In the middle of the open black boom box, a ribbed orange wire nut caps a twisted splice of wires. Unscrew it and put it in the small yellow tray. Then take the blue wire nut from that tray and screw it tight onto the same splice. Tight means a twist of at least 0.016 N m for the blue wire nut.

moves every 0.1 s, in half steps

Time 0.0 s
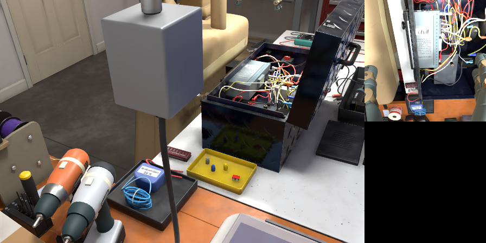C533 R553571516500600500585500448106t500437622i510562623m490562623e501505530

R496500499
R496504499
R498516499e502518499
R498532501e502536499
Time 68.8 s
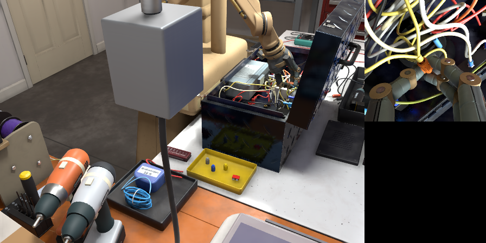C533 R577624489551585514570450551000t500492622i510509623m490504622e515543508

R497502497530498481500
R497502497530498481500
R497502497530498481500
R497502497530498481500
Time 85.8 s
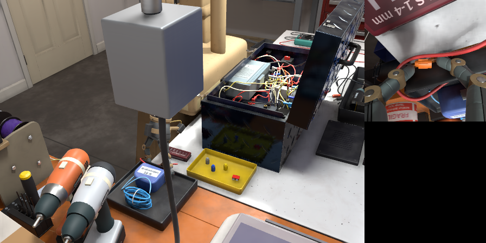C533 R473656440479591466568489427058t500481622i510519623m490587608e483556483

hold
Ri500499500
Ri500499500
hold
R498502499i500499500
Ri500499500
Ri500499500
Ri500499500
Ri500499500
Ri500499500
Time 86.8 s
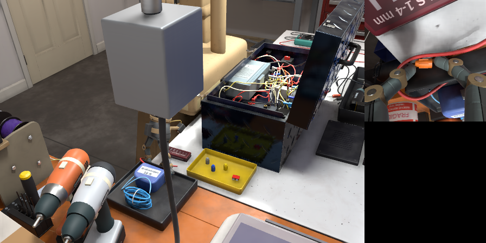C533 R473656440479591466568489427056t500482623i510516623m490587608e483556483

R498502499499502498500i500499500
R497502497499508498500i500499500
R496504495500512500500i500499500
Ri500499500
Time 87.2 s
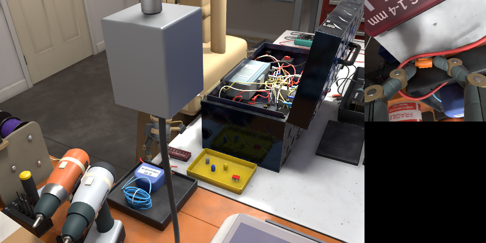C533 R473656440477592467564489424055t500482623i510516623m490587608e484557483

Ri500499500
Ri500499500
Ri500499500
Rt500504499i500499500
Ri500499500
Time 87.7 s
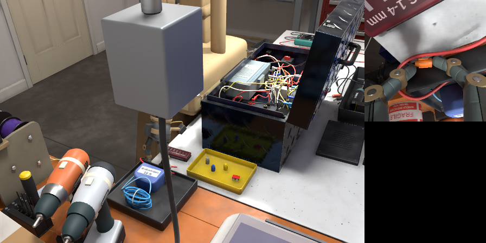C533 R473656440477592467563489423054t500482622i510514623m490587608e484557483

Rt500502499i500499500
R498504499i500499500
Ri500499500
hold
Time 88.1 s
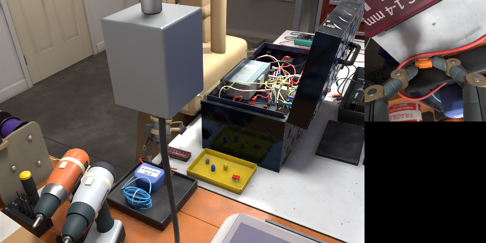C533 R473657440477591467564488424052t500484622i510514623m490587608e484557483

hold
Rt500501500
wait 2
Rt500498500i500502500
Ri500501500
hold
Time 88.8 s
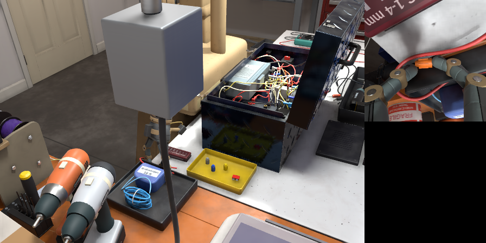C533 R473657440477592467563488424053t500484621i510514622m490587608e484557483

R498502501t500498500i500502501
Rt500498500i500503501
Rt500498500
hold
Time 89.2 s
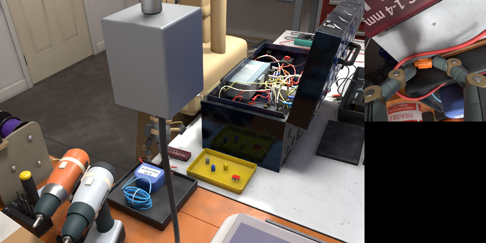C533 R473657440477592467563488424054t500482621i510514622m490587608e484557483

Rt500497501i500501501
Rt500496501
Ri500502501
Rt500496501i500503501
Rt500496501
R498502501499502498500t500496501
R498504501497508497500
R499504502496516495500t500499500i500499499
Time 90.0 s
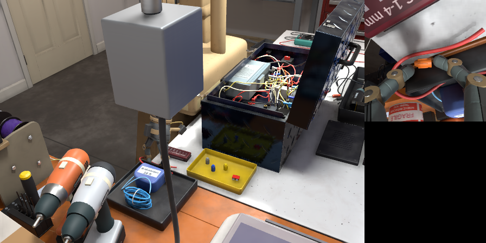C533 R472656440477591467561487422057t500480621i510516623m490587608e484557483

R499504502498518494500t500499501m500501499
R501504502498518494500
Rt500499501
R498504501499504498500
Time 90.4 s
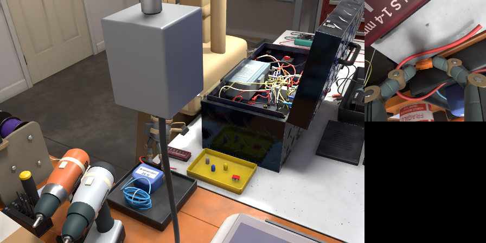C533 R473657440476592468552484416055t500482621i510515622m490588607e484557483

Rt500498501i500500501m500499501
Rt500496501
R499504498t500495501
hold
